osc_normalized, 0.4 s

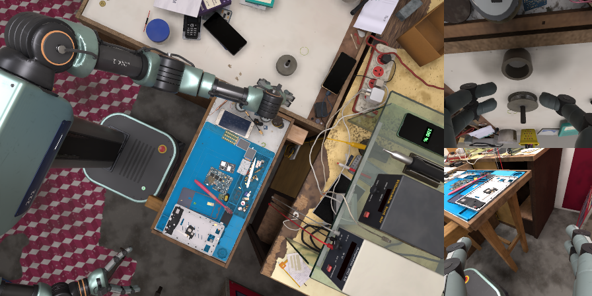R 346 -307 789, 68 54 -50, 56 -82 -14, 126, tips 0 -75 146, 12 74 147, -12 74 147. L 544 513 808, 5 49 -87, -99 14 2, 53, tips 0 36 133, 12 -34 134, -12 -34 134. Camera 484 167 1912, -3 6 -100, 91 42 0

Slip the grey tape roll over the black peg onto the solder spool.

[0.000, 0.000, 0.000, 0.000, 0.000, 0.000, -1.00, 0.000, 0.000, 0.000, 0.000, 0.000, 0.000, 0.000, 0.000, 0.000, 0.006, -0.068, -0.045, -0.110, -0.013, 0.201, 0.16, 0.000, 0.000, 0.000, 0.000, 0.000, 0.000, 0.000, 0.000, 0.000]
